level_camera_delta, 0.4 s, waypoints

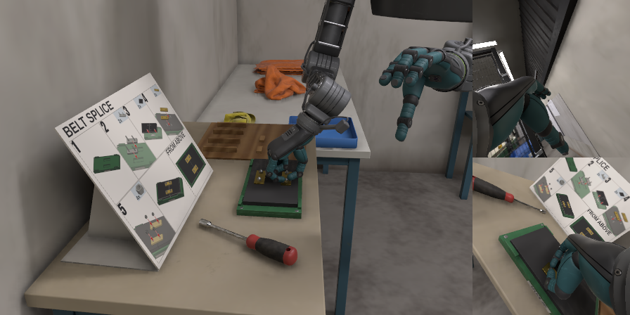R 106 457 916, 1 100 8, -98 3 -21, 0, tips 17 35 106, 19 56 108, 6 45 62, -10 43 56. L 224 179 588, -54 57 -61, 38 82 42, 96, tips 15 12 123, 21 -106 124, 4 -106 125, -13 -107 122. Base. Camera 479, -1 39 92, 100 2 0

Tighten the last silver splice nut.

R500498497499450496505t500496501i499504500m500499501r500499500 L500500500t500500500i500500500m500500500 B500500500
